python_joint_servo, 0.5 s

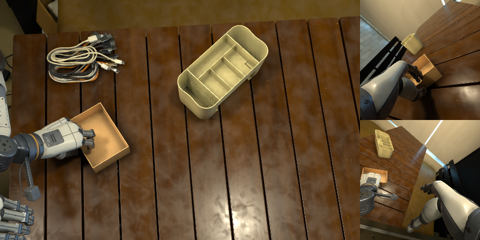R joints 99 26 -73 75 -95 76 -168, 550 -39 303, 0 0 -100, 79 62 0, 96, tips 15 -12 123, 21 106 124, 4 106 125, -13 107 122, -28 104 102. L joints 31 -2 -30 81 -40 -109 80, 497 175 31, 7 24 -97, -36 -90 -25, 21, tips 15 -29 124, 23 -65 125, 6 -65 125, -10 -41 66, -21 -39 60. Torso joints 605. Camera 879 44 1266, -19 26 -95, 76 65 2
right.servo_j([1.728, 0.458, -1.280, 1.304, -1.659, 1.321, -2.940])
right.gripper.move(0.096)
right.move_thumb(0.015, -0.012, 0.123)
right.move_index(0.021, 0.106, 0.124)
right.move_middle(0.004, 0.106, 0.125)
right.move_ring(-0.013, 0.107, 0.122)
right.move_little(-0.028, 0.104, 0.102)
left.servo_j([0.535, -0.028, -0.517, 1.411, -0.705, -1.910, 1.397])
left.gripper.move(0.021)
left.move_thumb(0.015, -0.029, 0.124)
left.move_index(0.023, -0.065, 0.125)
left.move_middle(0.006, -0.065, 0.125)
left.move_ring(-0.010, -0.041, 0.066)
left.move_little(-0.021, -0.039, 0.060)
torso.move(0.605)

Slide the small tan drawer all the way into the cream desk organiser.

left.servo_j([0.521, 0.087, -0.553, 1.673, -0.598, -1.911, 1.117])
left.move_little(-0.021, -0.039, 0.059)
